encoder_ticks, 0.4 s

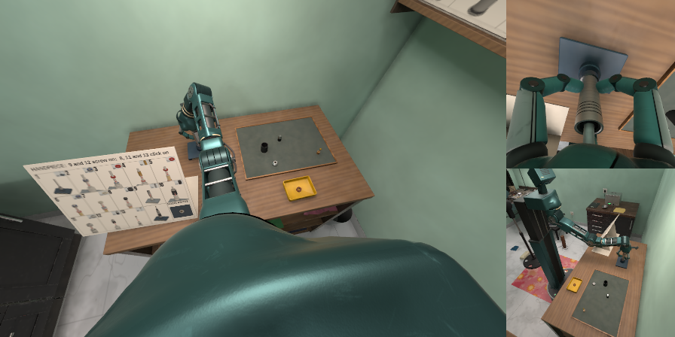R joints 4 55 53 37 -92 116, 669 23 899, 0 0 -100, -39 -92 0, 22, tips 0 -21 136, 15 9 136, -17 10 136. Torso joints 614. Base. Camera 98 -24 1493, 48 -19 -86, -36 -93 0
2096,2675,2655,2473,996,3365,22,0,-21,136,15,9,136,-17,10,136,614,0,0,2048

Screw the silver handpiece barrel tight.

2047,2578,2862,2183,1143,3908,7,0,-10,130,2,1,126,-4,2,126,614,0,0,2048
